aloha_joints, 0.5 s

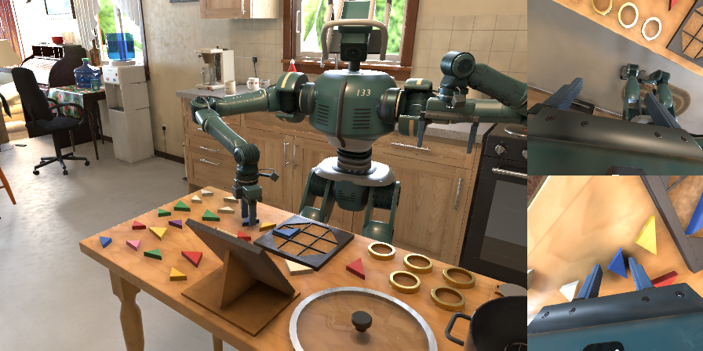R joints 84 49 -104 111 -100 75 -79, 410 -197 18, 0 0 -100, 60 80 0, 48. L joints 114 85 -77 135 -60 114 -123, 255 318 282, 0 0 -100, 0 -100 0, 110. Torso joints 361. Base. Camera 1368 364 590, -82 -44 -36, -46 89 -1
[1.994, 1.476, -1.338, 2.353, -1.049, 1.986, -2.146, 1.00, 1.472, 0.850, -1.812, 1.943, -1.751, 1.301, -1.373, 0.44, 0.361, 0.000, 0.000, 0.000]

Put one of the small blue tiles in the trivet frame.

[1.994, 1.476, -1.338, 2.353, -1.049, 1.986, -2.147, 1.00, 1.473, 0.848, -1.811, 1.943, -1.749, 1.303, -1.372, 0.36, 0.361, 0.000, 0.000, 0.000]
